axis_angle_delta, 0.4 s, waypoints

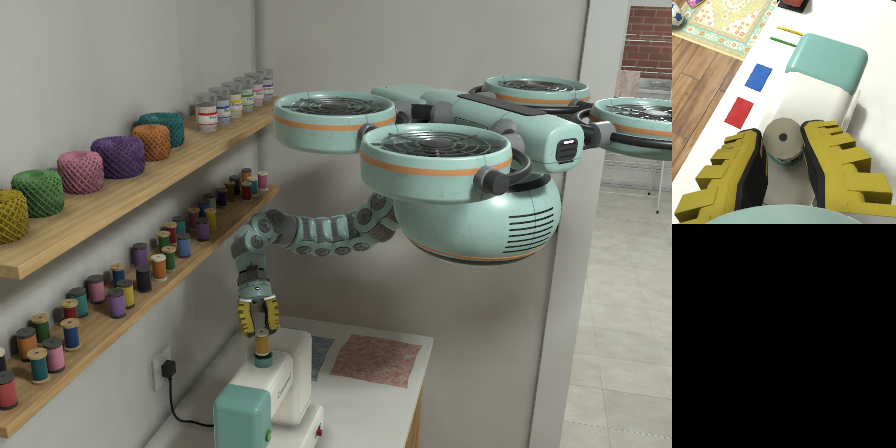R 170 414 352, -65 15 -75, 22 97 0, 25. Camera -1078 975 1109, 80 -48 -35, -50 -86 2

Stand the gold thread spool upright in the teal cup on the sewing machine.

position: -0.2 -0.1 -2.4; gripper: 0.9
